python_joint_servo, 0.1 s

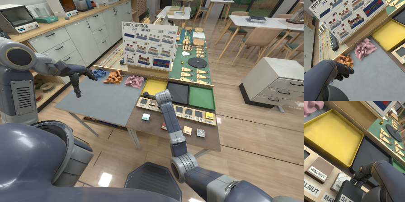R joints -46 35 13 77 -28 -80 32, 533 62 77, -1 0 -100, 100 -3 -1, 43, tips 15 18 124, 24 76 125, 7 76 125, -10 43 56, -22 42 51. L joints -95 -67 142 113 74 -108 8, 367 409 318, 0 0 -100, -100 0 0, 96, tips 15 12 123, 21 -106 124, 4 -106 125, -13 -107 122, -28 -104 102. Torso joints 533. Base. Head 15 51. Camera 106 22 648, 60 16 -78, 26 -97 0
right.servo_j([-0.797, 0.614, 0.223, 1.346, -0.481, -1.399, 0.555])
right.gripper.move(0.043)
right.move_thumb(0.015, 0.018, 0.124)
right.move_index(0.024, 0.076, 0.125)
right.move_middle(0.007, 0.076, 0.125)
right.move_ring(-0.010, 0.043, 0.056)
right.move_little(-0.022, 0.042, 0.051)
left.servo_j([-1.651, -1.163, 2.470, 1.979, 1.297, -1.890, 0.134])
left.gripper.move(0.096)
left.move_thumb(0.015, 0.012, 0.123)
left.move_index(0.021, -0.106, 0.124)
left.move_middle(0.004, -0.106, 0.125)
left.move_ring(-0.013, -0.107, 0.122)
left.move_little(-0.028, -0.104, 0.102)
torso.move(0.533)
base.move(0.000, 0.000, 0.000)
head.move(0.265, 0.894)

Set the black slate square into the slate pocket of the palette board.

right.servo_j([-0.715, 0.602, 0.247, 1.359, -0.436, -1.361, 0.456])
right.gripper.move(0.028)
right.move_thumb(0.016, 0.035, 0.121)
right.move_index(0.023, 0.069, 0.124)
right.move_middle(0.006, 0.068, 0.123)
right.move_ring(-0.010, 0.042, 0.056)
right.move_little(-0.021, 0.041, 0.052)
